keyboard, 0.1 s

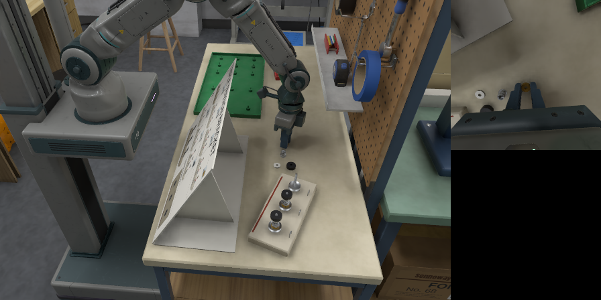R 172 712 839, 0 100 0, 45 0 89, 18. Base. Camera 1546, -1 66 75, 100 1 0

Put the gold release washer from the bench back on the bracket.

> r4 x9
